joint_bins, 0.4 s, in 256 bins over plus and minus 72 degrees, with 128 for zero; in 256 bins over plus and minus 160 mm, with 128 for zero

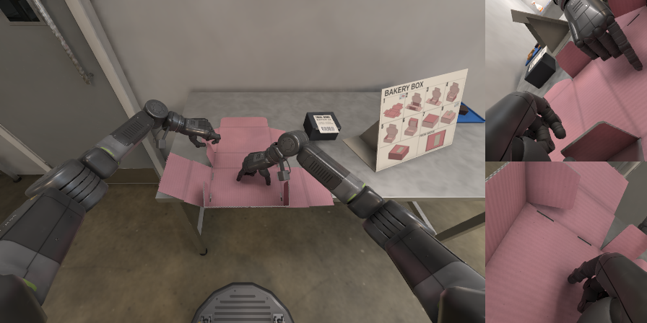R joints 47 22 -51 81 70 -69 -42, 486 -36 814, 1 1 -100, 16 99 1, 66, tips 15 -9 123, 15 99 125, 6 44 74, -10 41 66, -22 39 60. L joints 65 25 -61 46 112 -64 -88, 616 126 867, 20 -25 -95, -5 96 -26, 12, tips 17 -28 106, 18 -66 108, 6 -43 74, -10 -40 66, -21 -39 60. Torso joints 310. Base. Head 0 48. Camera 82 1 1397, 65 0 -76, 0 -100 0

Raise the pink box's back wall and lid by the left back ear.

128 128 128 128 128 128 128 136 128 128 128 128 128 128 128 128 128 128 128 128 128 128 128 126 128 128 128 128 129 127 31 128 128 128 128 128 128 128 128 128 128 128 128 128 128 128 128 128 128 128 128 128
